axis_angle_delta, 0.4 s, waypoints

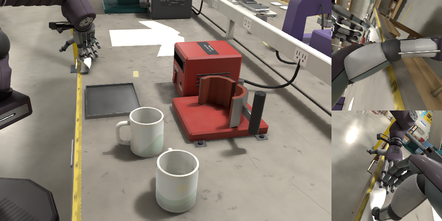R 246 425 942, -18 18 -97, -68 69 26, 62, tips 15 4 140, 21 80 140, 4 81 140, -12 81 136, -27 84 121. L 152 572 851, 44 17 -88, -66 73 -19, 114, tips 127 22 46, 24 -158 111, 2 -170 116, -18 -155 118, -41 -136 96. Camera 1119 -381 1366, -45 74 -50, 84 54 3

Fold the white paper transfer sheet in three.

right position: 0.8 0.2 -1.3; rotation: -0.81 -0.47 0.36 0.5; gripper: 6.2; thumb: 0.0 0.0 0.0; index: 0.0 0.1 0.0; middle: 0.0 0.0 0.0; ring: 0.0 0.0 0.0; little: 0.0 0.0 0.0
left position: 0.0 0.2 -0.3; rotation: 0.61 0.79 -0.05 1.6; thumb: 0.0 0.0 0.0; index: 0.1 0.9 0.9; middle: 0.3 0.0 0.0; ring: 0.0 -0.4 -0.5; little: -0.1 -0.1 -0.1
